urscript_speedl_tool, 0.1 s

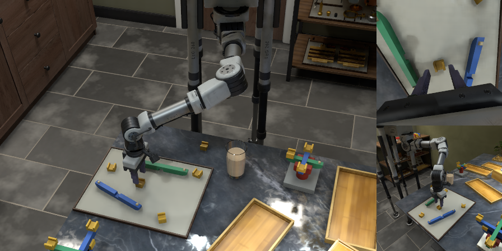R -229 1298 1161, 0 100 0, -36 0 -93, 46. Base. Camera 1358, -3 68 74, 100 4 0

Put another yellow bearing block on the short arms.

speedl(in_tool([0.001, 0.000, 0.075, -0.01, 0.00, 0.11]), a=5)
rq_move(149)
set_base([0.000, 0.000, 0.00])
